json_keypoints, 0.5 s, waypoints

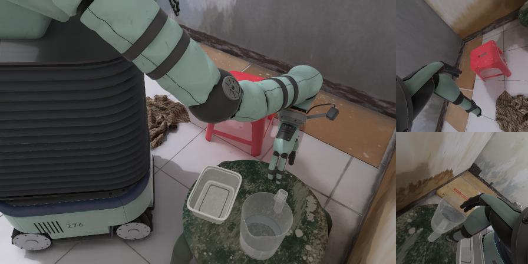R 563 -264 414, 9 -19 -98, -71 -70 8, 66, tips 13 0 105, 18 79 106, 4 78 105. L 311 420 511, 0 0 -100, -100 0 0, 81, tips 13 10 103, 18 -89 104, 3 -89 105. Camera 303 -686 984, 9 71 -70, 99 -12 1
{"right": {"points": [552.8, -240.7, 531.6, 593.8, -233.9, 411.1, 532.9, -294.2, 417.6], "thumb": [12.9, 0.0, 104.9], "index": [17.7, 78.8, 105.6], "middle": [3.5, 78.5, 105.3]}, "left": {"points": [311.3, 419.6, 631.0, 260.9, 419.6, 511.0, 361.5, 419.7, 511.0], "thumb": [12.7, 10.3, 103.3], "index": [17.8, -89.0, 104.3], "middle": [3.5, -89.5, 105.3]}}

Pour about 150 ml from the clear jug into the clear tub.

{"right": {"points": [552.2, -242.0, 520.1, 592.1, -235.1, 399.2, 531.1, -295.6, 406.3], "thumb": [12.9, -0.1, 104.9], "index": [17.7, 78.9, 105.6], "middle": [3.5, 78.8, 105.3]}, "left": {"points": [311.4, 419.1, 622.3, 260.0, 419.1, 502.8, 360.6, 419.2, 501.8]}}
